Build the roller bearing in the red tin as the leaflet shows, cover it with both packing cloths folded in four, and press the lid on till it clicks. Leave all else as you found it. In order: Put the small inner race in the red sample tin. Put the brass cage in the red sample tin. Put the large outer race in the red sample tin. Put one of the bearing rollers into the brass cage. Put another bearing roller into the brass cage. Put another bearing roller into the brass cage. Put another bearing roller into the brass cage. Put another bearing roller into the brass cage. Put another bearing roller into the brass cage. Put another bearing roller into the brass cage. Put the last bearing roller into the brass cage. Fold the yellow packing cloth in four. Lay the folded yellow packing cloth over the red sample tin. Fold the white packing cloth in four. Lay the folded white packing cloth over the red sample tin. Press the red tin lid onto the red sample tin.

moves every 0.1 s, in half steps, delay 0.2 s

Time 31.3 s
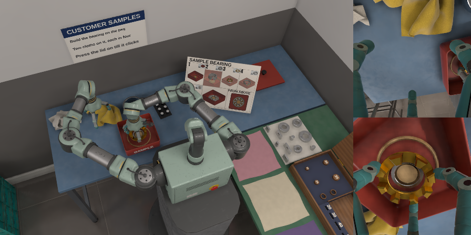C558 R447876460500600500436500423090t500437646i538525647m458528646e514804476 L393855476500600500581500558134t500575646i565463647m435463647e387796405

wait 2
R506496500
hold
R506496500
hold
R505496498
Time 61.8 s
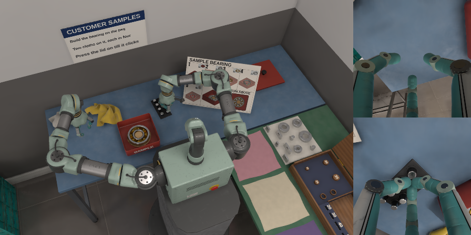C558 R489875503500600500425500434001t500490643i507503642m493504642e558802494 L379851451500600500589501546045t500530647i527485646m474485647e380795381

Ri501501501
Rt500503499i495497498m505498498
Rt500505498i492495496m508496496
Rt500503498i494497496m505497497
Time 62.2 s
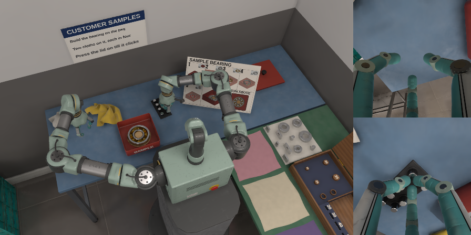C558 R489878504500600500425500434006t500489646i509505647m490506646e558804494 L379851451500600499589501546045t500530647i527485646m474485647e380795381

Rt500498500i502501499m498501500
Rt500493501i507505501m493504502
Rt500493502i508505502m493505502
Rt500495501
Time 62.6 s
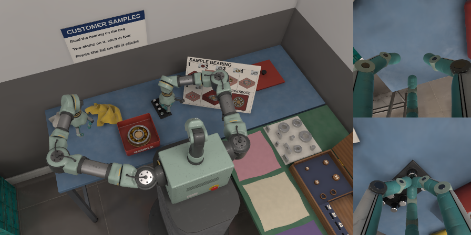C558 R489878503500600500425500434001t500490645i507503645m493504645e558804494 L379851451500600500589500546045t500530647i527485646m474485647e380795381

hold
R503498497t500493500i507504500m494503500
R504502495m494503500
R504506495
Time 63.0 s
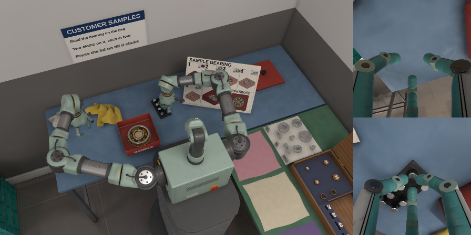C558 R489878503500600500425500434017t500483646i514508647m486509647e558804494 L379851451500600500589500546045t500530647i527485646m474485647e380795381

R504512495i502501500
R503518497
R503524497
R501524498
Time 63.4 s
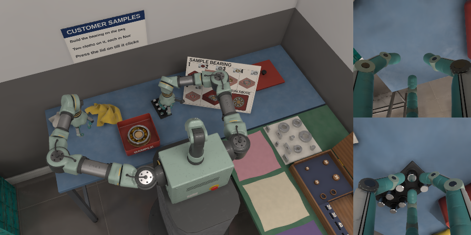C558 R489879503500600500425500434029t500477647i520511646m480511647e558805495 L379851451500600500589500546045t500530647i527485646m474485647e380795381

R501520498t500501500i499500500m501500500
R501514498t500503499i497498499m504498499
R503510499t500501500i499500500m501500500
R503506499
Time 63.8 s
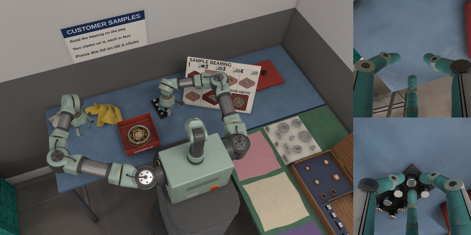C558 R489884503500600500425500434029t500478647i519511646m481511647e558808495 L379851451500600500589501546045t500530647i527485646m474485647e380795381

hold
Rm499500500
Rt500501500i500499500m501499500
Rt500502499i498498499m503498499
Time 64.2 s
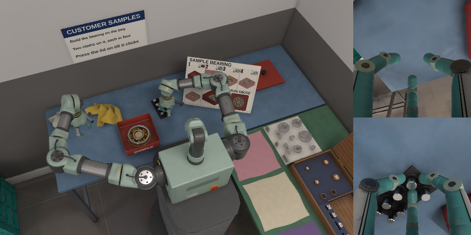C558 R489885503500600500425500434025t500479646i518510646m482510646e557809495 L379851451500600500589500546045t500530647i527485646m474485647e380795381

Rt500501500i500500501m500499500
Rt500501500i498499500m502499500
Rt500504499i495497498m505497498
Rt500500501i499500500m500501500
Rt500503499i496498499m503498499
Rt500502500i499499501m501500501
Rt500503499i498498499m502498499
Rt500505498i494497497m506496497
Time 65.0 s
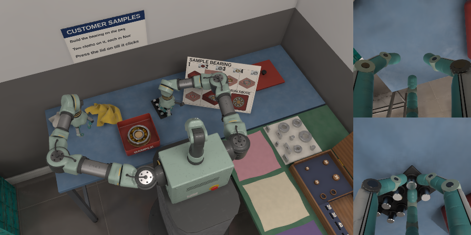C558 R489885503500600500425500434018t500482646i514509646m485509645e557809495 L379851451500600500589500546045t500530647i527485646m474485647e380795381

Rt500506498i493496497m507496497
Rt500504498i495497498m505497498
Rm505497498
Rt500504498
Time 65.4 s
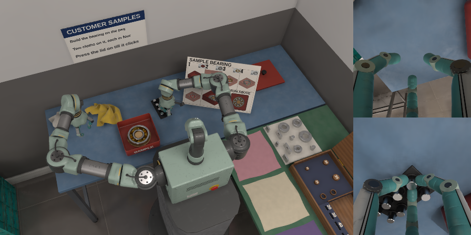C558 R489885503500600500425500434014t500484645i512507645m487508645e557809495 L379851451500600500589500546045t500530647i527485646m474485647e380795381

hold
Ri495497497
Rt500505498m506496497
hold
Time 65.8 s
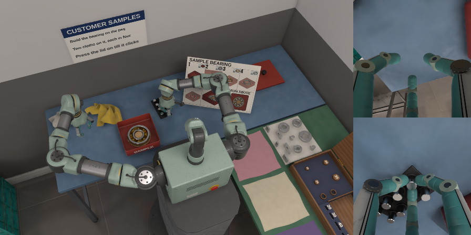C558 R489885503500600500425500434014t500484645i513507645m487508645e557809495 L379851451500600500589500546045t500530647i527485646m474485647e380795381

hold
R503492499i494497497
R503484499
R503474499m507496497
R503464499t500506498
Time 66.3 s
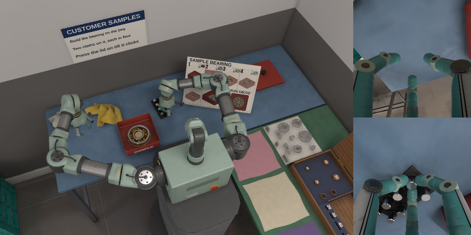C558 R489885503500600500425500434014t500484645i512507645m487507645e558809495 L379851451500600500589501546045t500530647i527485646m474485647e380795381

R503450499
R501438496i494496497m507495496
R492430486t500506497i493496497
R481430472
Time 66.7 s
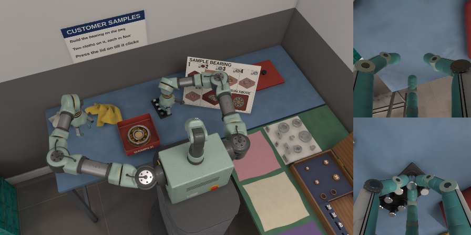C558 R489880503500600500425500434013t500485646i512507645m487508645e558806495 L379851451500600500589501546045t500530647i527485646m474485647e380795381

R464442454i493496496
R450460439
R441480429
R438490426
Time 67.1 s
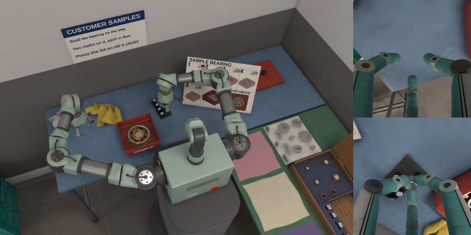C558 R486869500500600500425500434013t500485646i512507645m487507645e556799494 L379851451500600500589501546045t500530647i527485646m474485647e380795381

R438496426
R439496424
R439496424
R439496424
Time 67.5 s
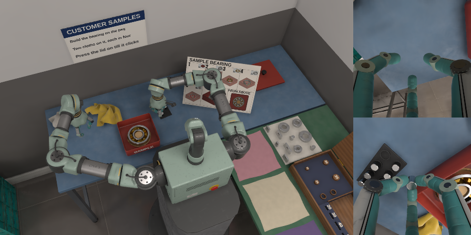C558 R474867486500600500425500434013t500485646i512507645m487507645e543798490 L379851451500600500589500546045t500530647i527485646m474485647e380795381

R440500425
R444504428
R454516440
R465530455
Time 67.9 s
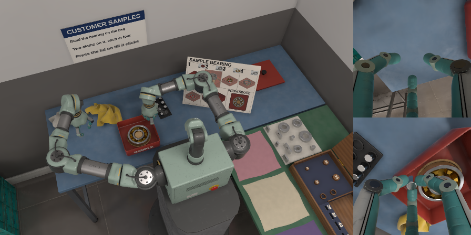C558 R464867474500600500425500434013t500485646i512507645m487507645e531799486 L379851451500600500589501546045t500530647i527485646m474485647e380795381

R479538475
R492540488
R500530496
R503522497
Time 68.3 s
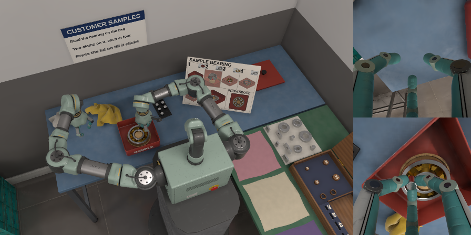C558 R458871467500600500425500434013t500485646i512507645m487507645e526802483 L379851451500600500589500546045t500530647i527485646m474485647e380795381

hold
hold
R503498499
hold
